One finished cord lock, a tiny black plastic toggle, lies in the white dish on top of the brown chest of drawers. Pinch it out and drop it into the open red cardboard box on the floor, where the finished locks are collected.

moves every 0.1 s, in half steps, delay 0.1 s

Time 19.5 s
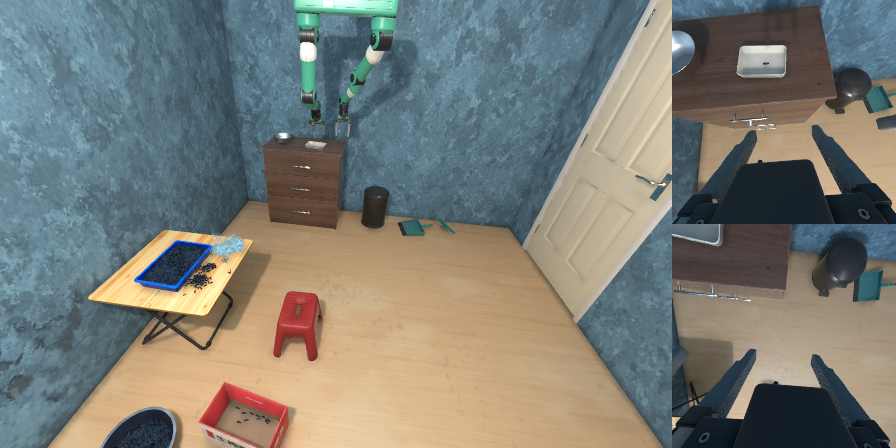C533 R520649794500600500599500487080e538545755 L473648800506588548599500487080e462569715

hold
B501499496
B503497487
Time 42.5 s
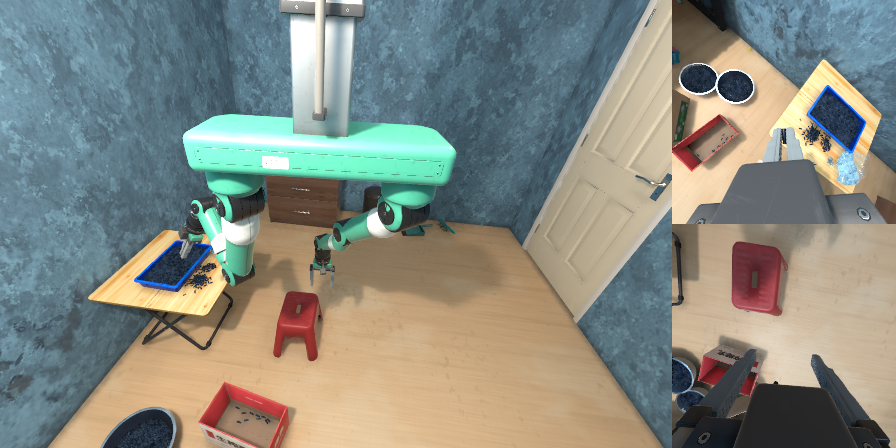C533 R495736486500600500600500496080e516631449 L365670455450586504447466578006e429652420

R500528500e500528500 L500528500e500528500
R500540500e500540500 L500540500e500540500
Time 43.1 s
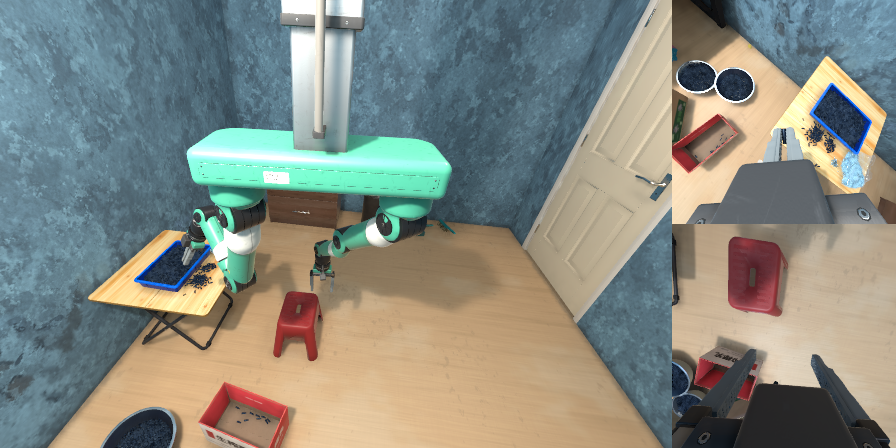C533 R495745486500600500600500496080e516639449 L365680455450586504447466578006e429660420

R499570502e501564498 L500568500e503564497
R497568503e501564498 L500566500e503562497
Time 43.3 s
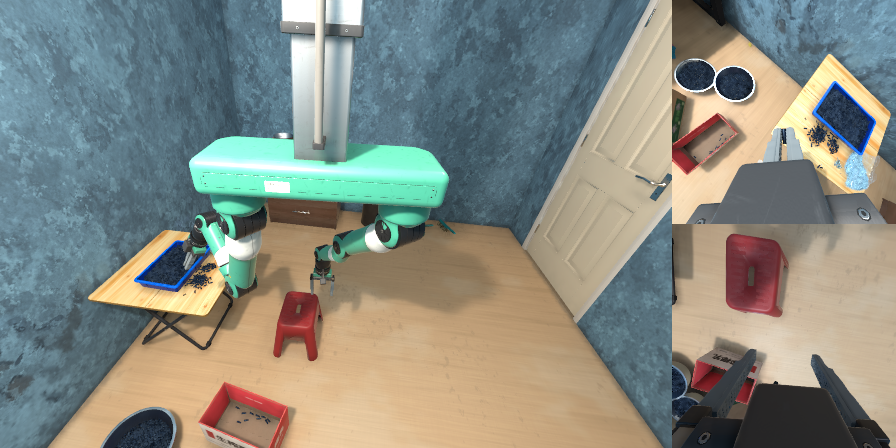C533 R495751486499600501600501496080e516645448 L365686455450586504447466578006e430665419

R499568502e501564498 L500564500e501562498
R499566502e501564498 L500564500e501562498
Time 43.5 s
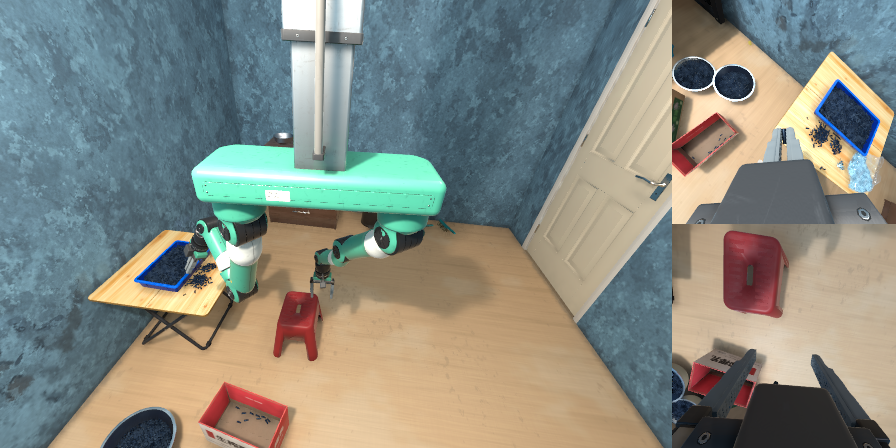C533 R495756486499600501600501496080e516650448 L365691455450586504447466578006e430670419

R499566502e500562500 L500562500e500562500
R499564504e500562500 L500562500e500562500
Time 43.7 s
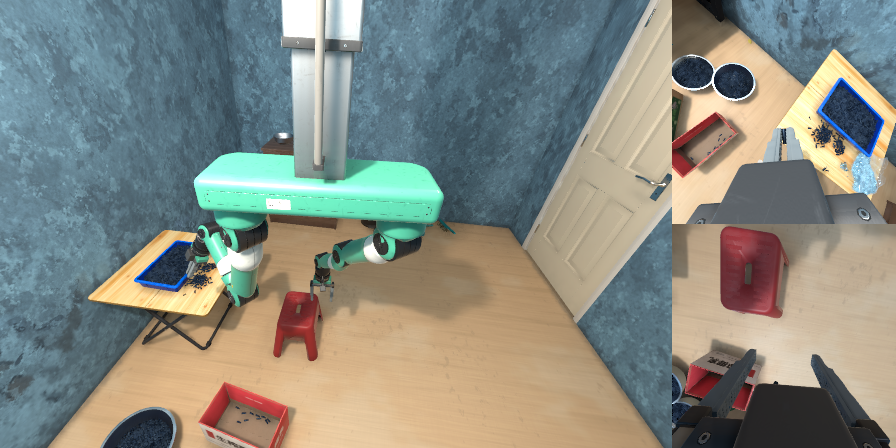C533 R495761486499600501600501496080e516655448 L365696455450586504447466578006e430675419

R499564504e500562500 L500562500e500562500
R499564504e500562500 L500562500e500562500
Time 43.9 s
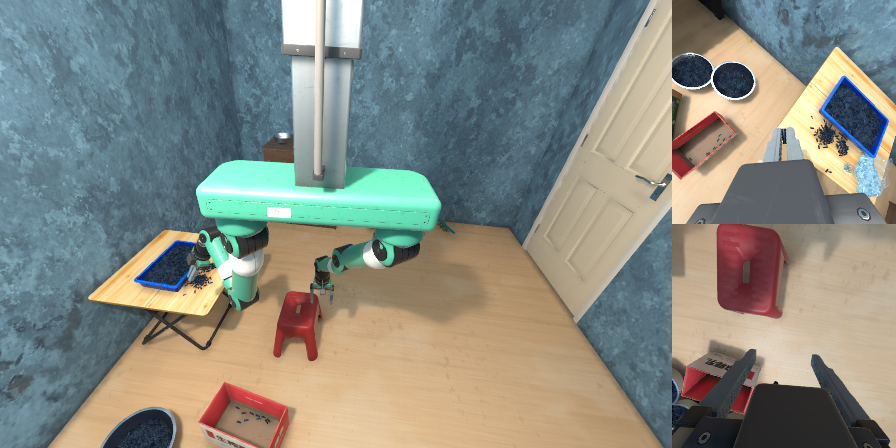C533 R495766486499600501600501496080e516660448 L365701455450586504447466578006e430680419

R499568502e501564498 L500566500e501562498
R499566502e501564498 L500564500e501562498
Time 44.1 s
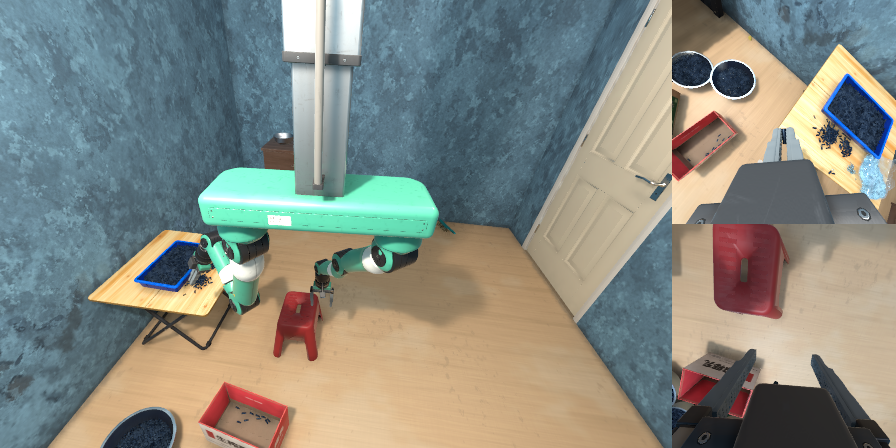C533 R495771486499600501600501496080e516665448 L365706455450586504447466578006e430685419

R499566502e500562500 L500562500e500562500
R499564502e500562500 L500562500e500562500
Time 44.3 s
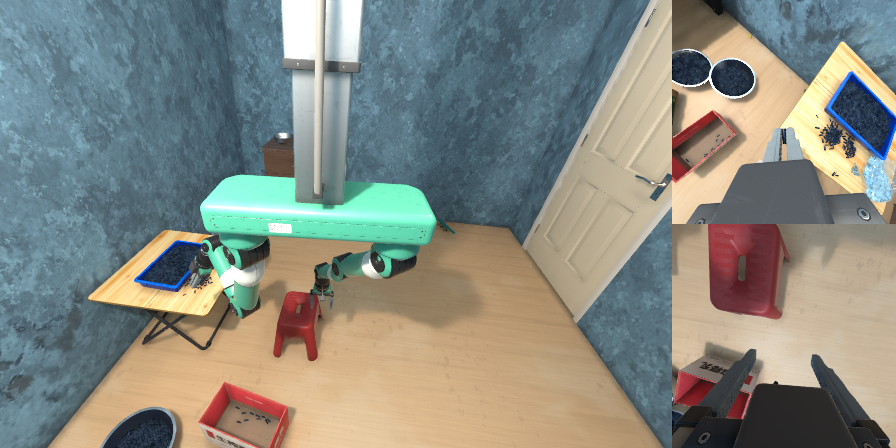C533 R495776486499600501600501496080e516670448 L365711455450586504447466578006e430690419

R499566502e501564498 L500564500e501562498
R499566502e501564498 L500564500e500562500
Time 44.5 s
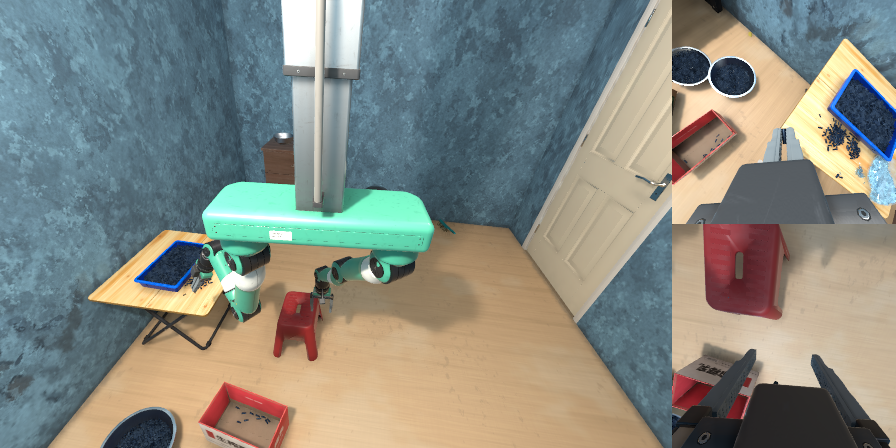C533 R495781486499600501600501496080e516675448 L365716455450586504447466578006e430695419

R499566502e501564498 L500564500e501562498
R499566502e500562500 L500564500e500562500
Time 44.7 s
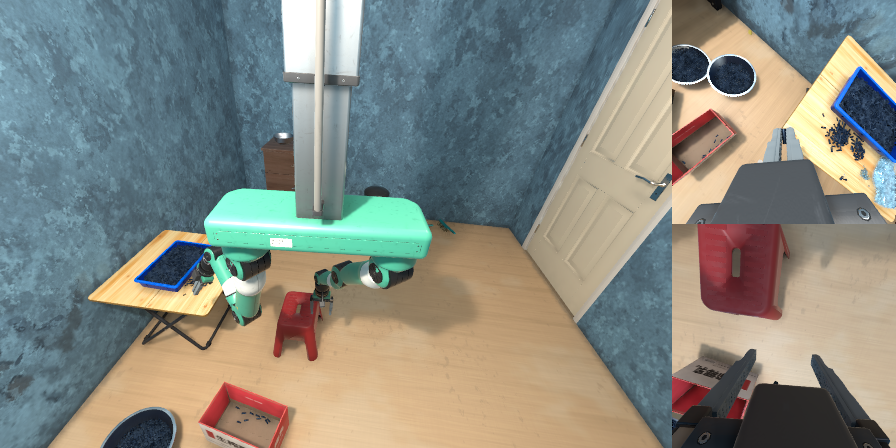C533 R495786486499600501600501496080e516680448 L365721455450586504447466578006e430700419

R497562503e500562500 L500560500e499562502
R497556503e497558503 L500552500e496560505
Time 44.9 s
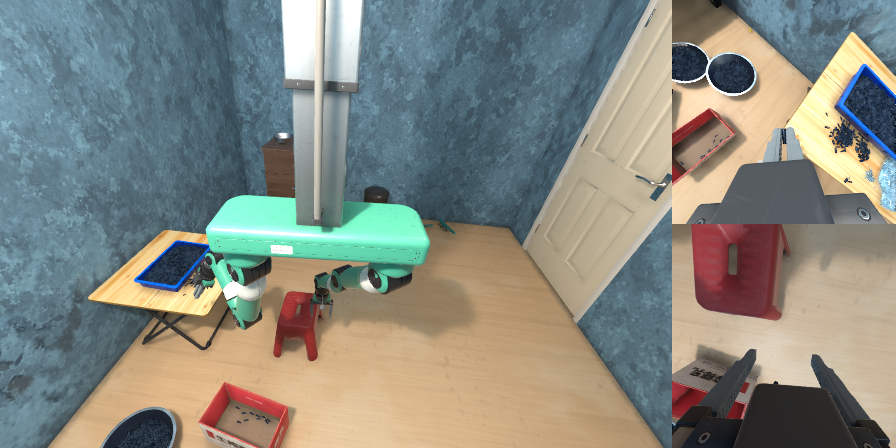C533 R495791486499600501600501496080e516685448 L365726455450586504447466578006e430705419

R499544502e497548503 L500542500e495552506
R499532502e497534503 L500530500e496536505
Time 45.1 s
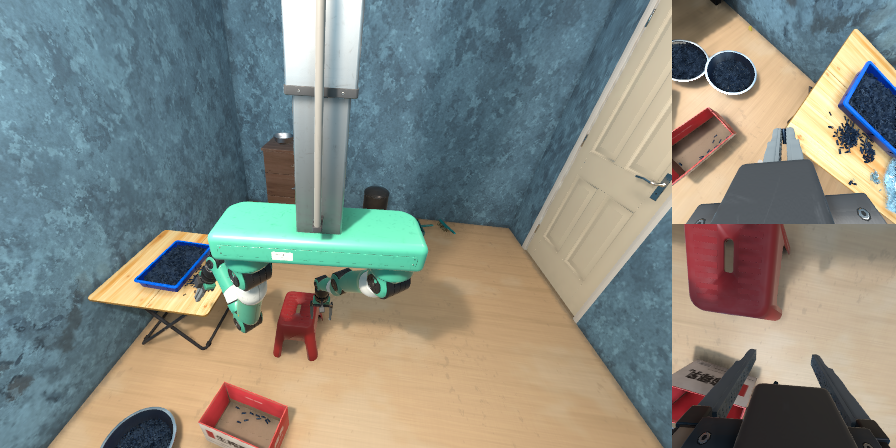C533 R495795486500600500600500496080e516690448 L365730455450586504447466578006e430710419

hold
hold
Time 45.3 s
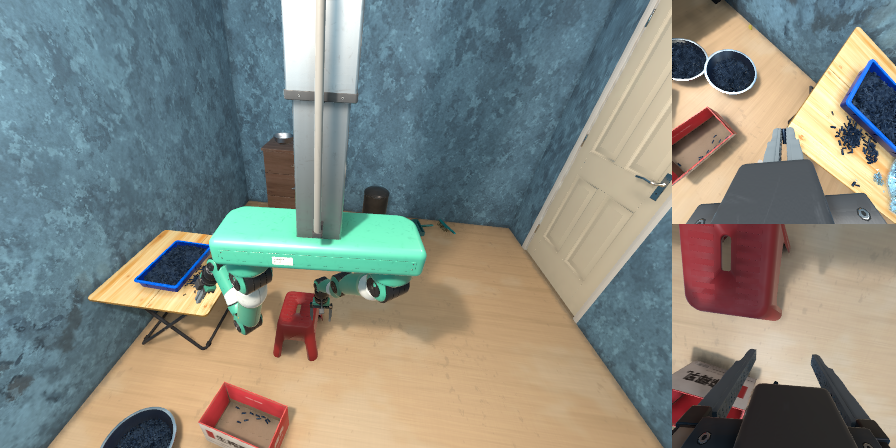C533 R494797486500600500600500496080e516693449 L365732455450586504447466578006e429714420

hold
hold
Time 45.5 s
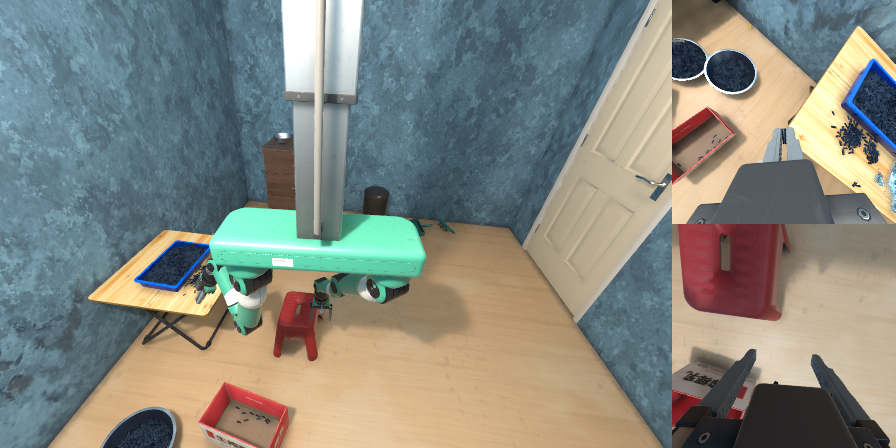C533 R495798486500600500600500496080e516694449 L365733455450586504447466578006e429715420

L500516474496500499500
L501530446490500499500
L503548412481500497500
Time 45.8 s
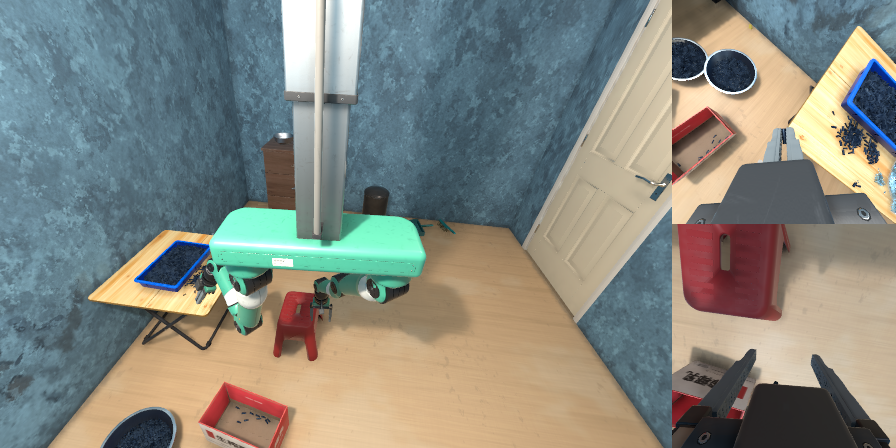C533 R495798486500600500600500496080e516694449 L365733455450587503447467578006e429715420

L510562388477500496500
L517574376474502494500
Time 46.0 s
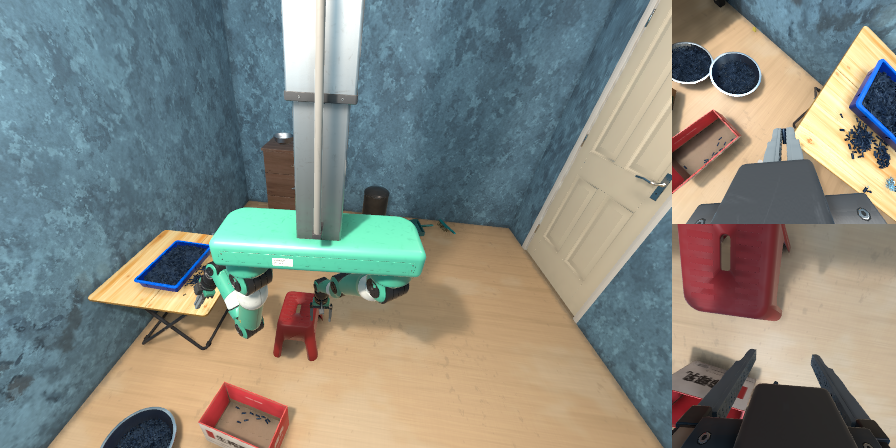C533 R494798486500600500600500496080e516694449 L365736449450587500447470579006e432716416

L522580373474502494500
L531586375474504491500
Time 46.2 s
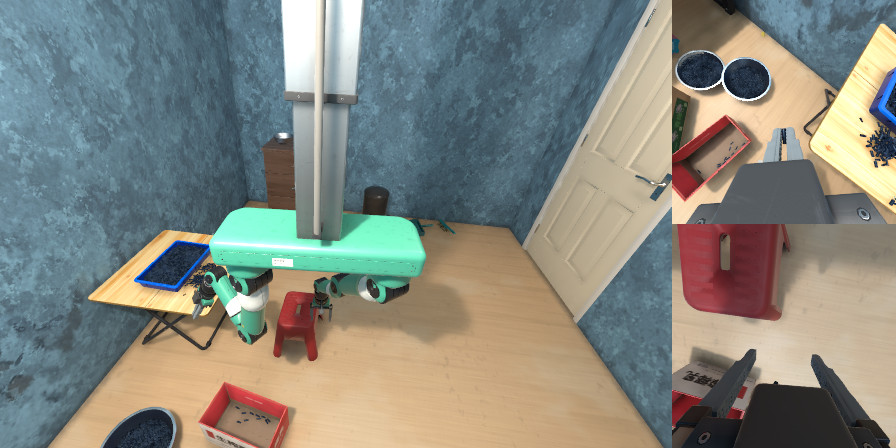C533 R495798486500600500600500496080e516694449 L366741440452587494447476581006e436717411

L537590377473506488500
L544594381473508488500
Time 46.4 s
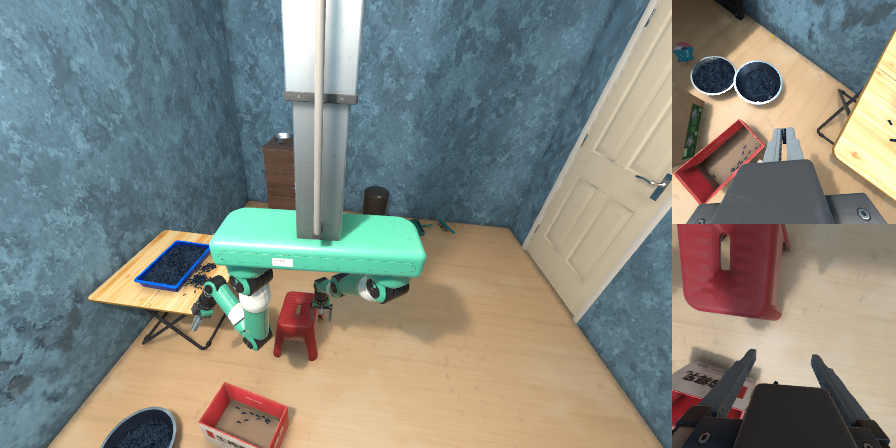C533 R495798486500600500600500496080e516694449 L368748430453588489447483583006e441718406

L549598388475510487500
L556602395476510485500
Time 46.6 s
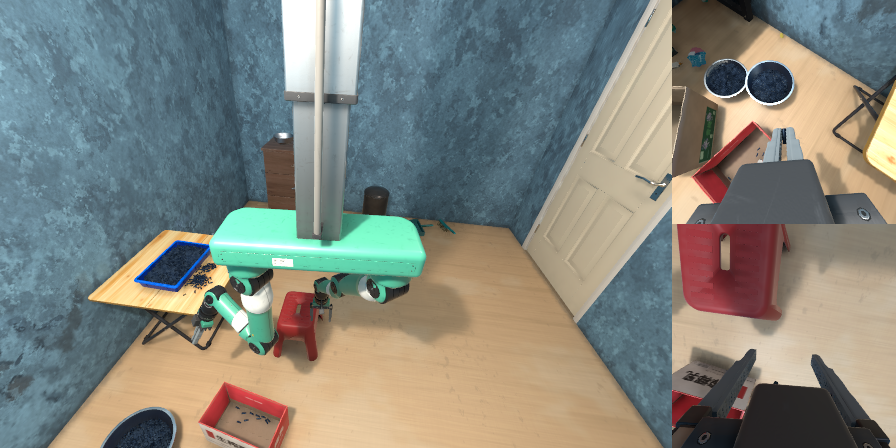C533 R495798486500600500600500496080e516694449 L371755420456588483449491585006e447718402

L561606402477512484500
L566610412478512482500
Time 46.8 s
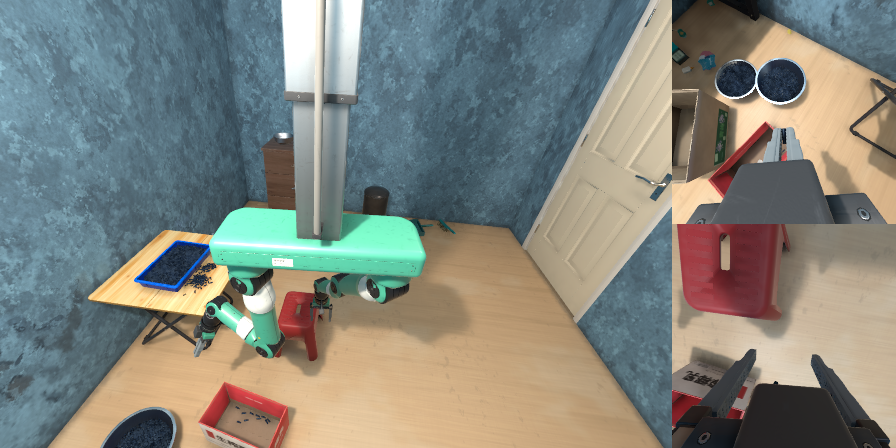C533 R495798486500600500600500496080e516694449 L375763412459589479451498587006e454717400

L569612420480514481500
L572616430484516479500
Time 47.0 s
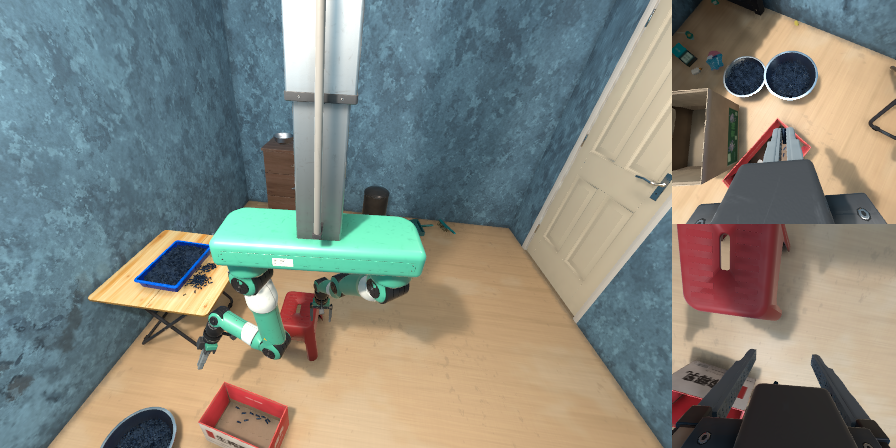C533 R495798486500600500600500496080e516694449 L380772404462589475454506589006e459716399

L574620436487516479500
L573624446489516478500
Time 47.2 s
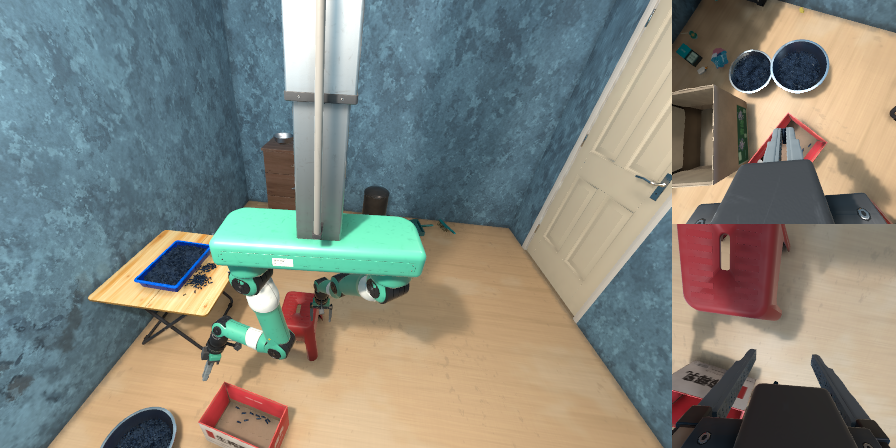C533 R495798486500600500600500496080e516694449 L385781398466590472458513590006e463715398

L574626458492516478500
L574628468495518478500
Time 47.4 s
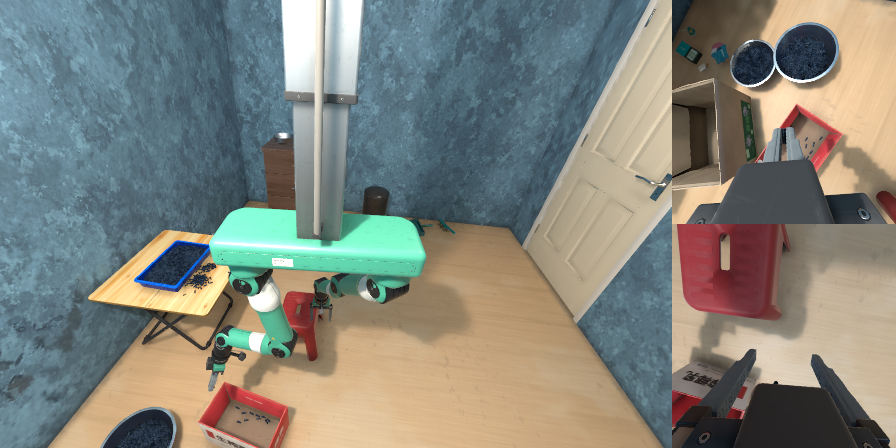C533 R495798486500600500600500496080e516694449 L391791394471591470463518591006e465715399

L573628478499518479500
L573630488504518477500
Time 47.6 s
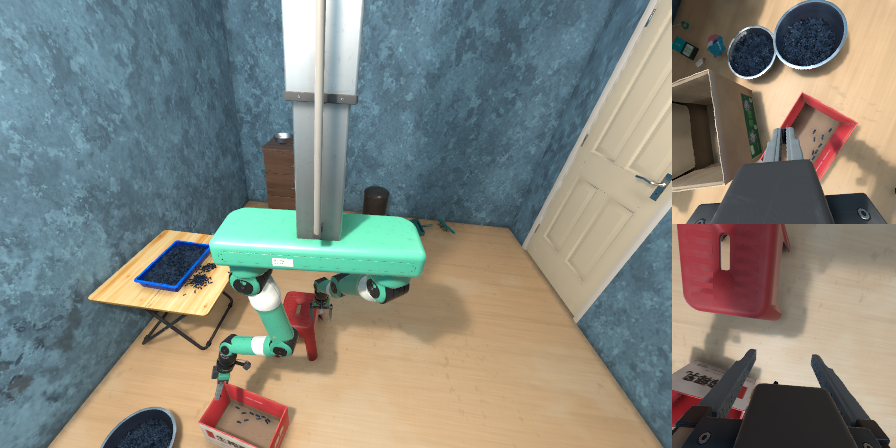C533 R495798486500600500600500496080e516694449 L397801391475592470468522592006e465715401

L572632498506518477500
L568630509511518478500
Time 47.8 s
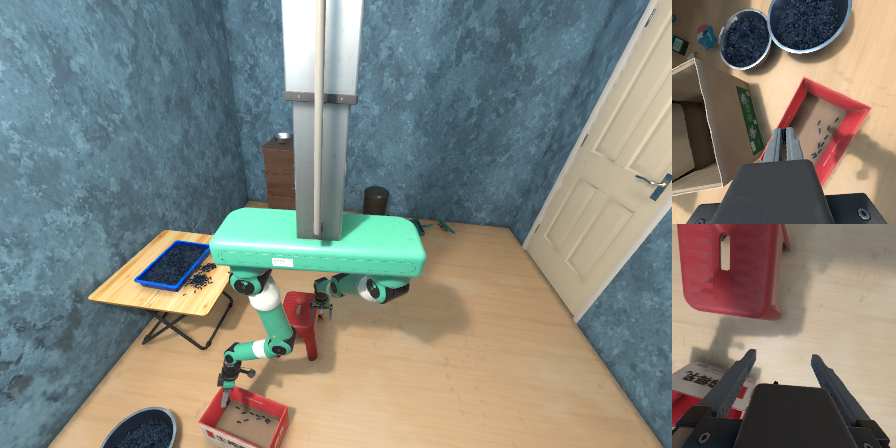C533 R495798486500600500600500496080e516694449 L402811389479593471474523594006e463716402

L566624521515520479500
L557606532520518483500
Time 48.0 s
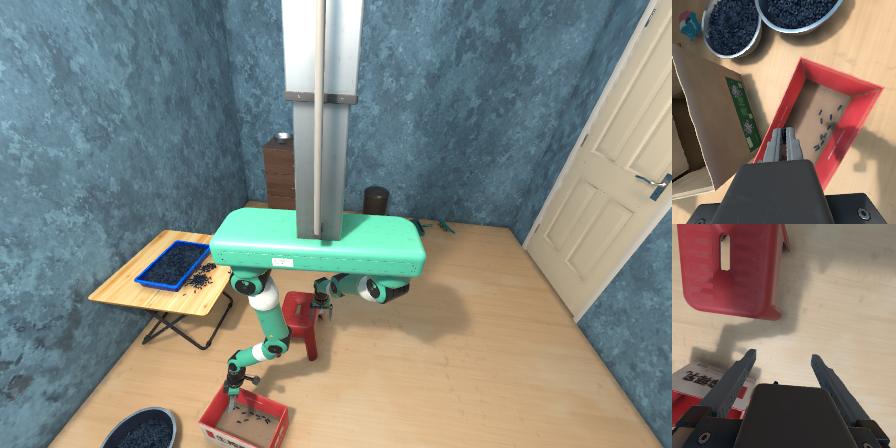C533 R495798486500600500600500496080e516694449 L407822390483595474480523595006e458717404

L550586539521516484500
L534554534517510488500
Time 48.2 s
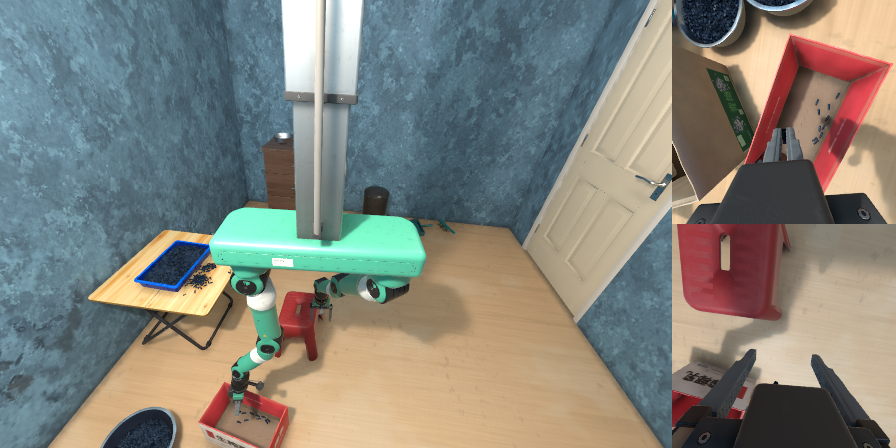C533 R495798486500600500600500496080e516694449 L412831392487597479487519597006e450718404

L521528522
hold
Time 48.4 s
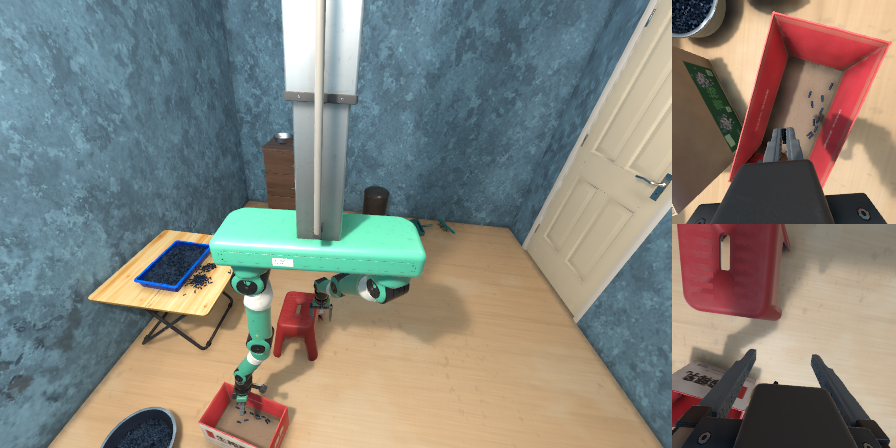C533 R495798486500600500600500496080e516694449 L415837394489598485491514599006e441718404

hold
hold
